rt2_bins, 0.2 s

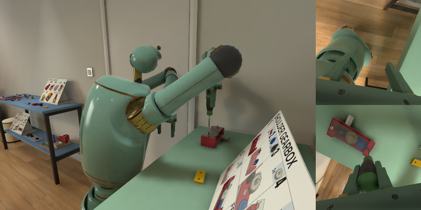R 474 -130 219, 1 0 -100, -11 -99 0, 29. L 308 36 30, -1 1 -100, 63 -78 -1, 75. Base. Camera 12 -831 399, 27 94 -22, 96 -28 -2

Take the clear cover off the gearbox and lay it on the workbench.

0 128 128 128 128 128 133 208 128 128 128 128 128 128 81 128 128 128
